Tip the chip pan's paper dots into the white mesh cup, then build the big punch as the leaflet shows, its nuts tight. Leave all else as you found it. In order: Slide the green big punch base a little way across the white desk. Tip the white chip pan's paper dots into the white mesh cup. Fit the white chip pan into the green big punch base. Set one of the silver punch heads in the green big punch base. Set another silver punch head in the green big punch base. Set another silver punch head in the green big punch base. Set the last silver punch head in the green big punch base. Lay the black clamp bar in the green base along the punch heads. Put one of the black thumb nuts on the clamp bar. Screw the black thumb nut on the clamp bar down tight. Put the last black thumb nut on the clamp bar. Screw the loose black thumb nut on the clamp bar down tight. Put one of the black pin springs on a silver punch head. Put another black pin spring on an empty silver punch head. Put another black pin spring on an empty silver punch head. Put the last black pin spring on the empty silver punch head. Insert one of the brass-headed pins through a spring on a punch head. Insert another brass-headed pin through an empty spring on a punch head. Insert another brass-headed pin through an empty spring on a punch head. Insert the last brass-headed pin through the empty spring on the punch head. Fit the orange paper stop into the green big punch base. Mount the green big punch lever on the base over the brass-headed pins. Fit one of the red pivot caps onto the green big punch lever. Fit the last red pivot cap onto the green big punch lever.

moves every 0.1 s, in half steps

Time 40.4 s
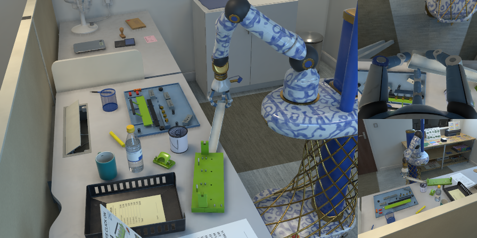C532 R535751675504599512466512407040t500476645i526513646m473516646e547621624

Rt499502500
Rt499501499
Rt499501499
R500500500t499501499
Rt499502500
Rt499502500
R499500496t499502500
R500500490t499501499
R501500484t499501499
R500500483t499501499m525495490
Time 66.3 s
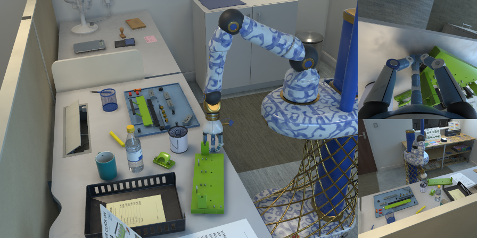C532 R520770605498597474492474404000t500491647i505498645m495498645e540631618

R499502496i464485464m536484464
R501500504
R503492515t500535474m536484464
R503480525t500532476i466485467m534484467
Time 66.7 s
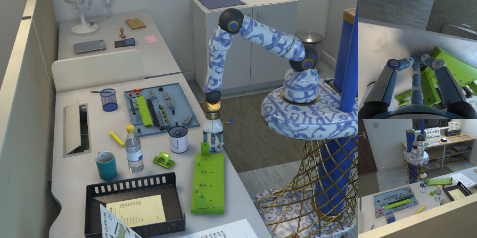C532 R520769607498597474492474404000t500492647i505500645m495500645e541630619

R502460533t500531478i467484469m533484469
R500446534t500531477i466483468m534483467
R499434536t500523484i475488478m526488478
R498428538t500511494i489496493m511496493
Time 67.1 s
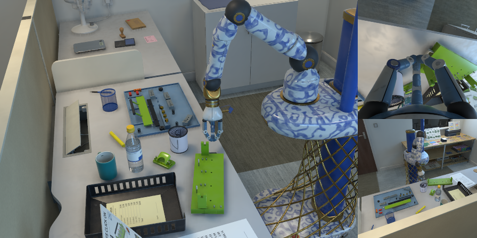C532 R520757615498597474492474404000t500492647i506500645m495501646e547622619

R496422542t500494499i506506500m494506500
R496424542t500498500i503504501m497504501
R498440534t500493500i507506501m493506501
R499456526t500490500i510507501m490507501
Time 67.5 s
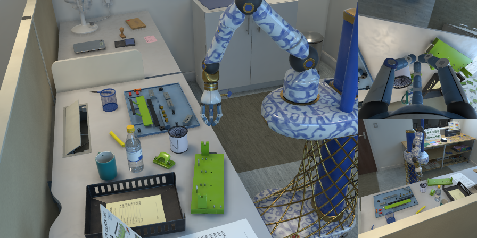C532 R519743623498597474492474404009t500487647i511506646m489506646e556612618

R498476514t500485500i514508501m486508501
Rt500483500i515509500m484509500
Rt500486500i513508500m487507500
Ri508505500
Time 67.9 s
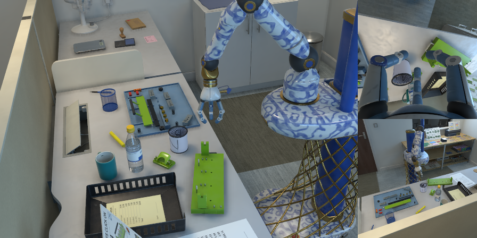C532 R519741624498597474492474404046t500468647i527516646m473515646e557611618

hold
hold
R490500503500504503500
R471502508501510509500
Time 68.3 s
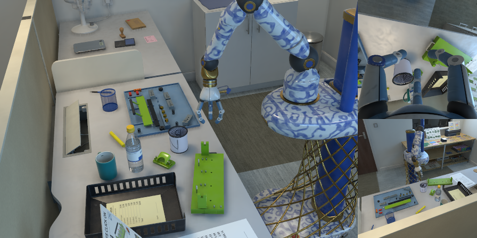C532 R518741625496597474491474404051t500466646i529517646m471517646e557611618

R447504516503516515500
R426504524504524522500
R409502539507532527500
R399500559511540532500
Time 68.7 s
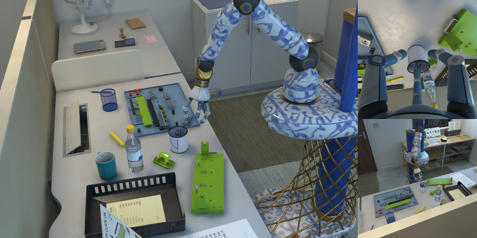C532 R500742631476595481476475406051t500466646i529517646m471517646e554613621

R393496578512548533500
R399494596512558531500
R411496612514564527500
R432498624515570521500e480524537
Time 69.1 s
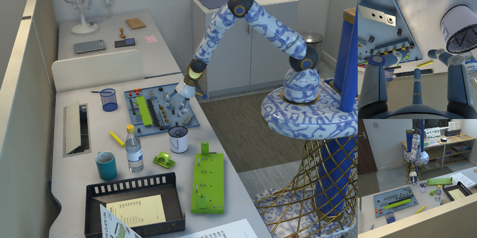C532 R480741653454589505444476421051t500466646i529517646m471517646e550618628

R458502629514576512500e481526541
R488508623508578504500e483526537
R512518608500578497500e482530533
R531528584493576490500e484530532
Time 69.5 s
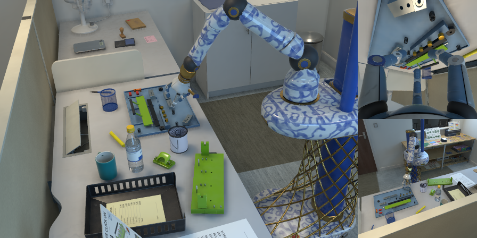C532 R479744678465588531410477463051t500466646i529517646m471517646e547623638

R546536556484572485500e485530533
R550538528477566482500e489528535
R544534503473556483500e493526535
R533528484469546485500e496524532
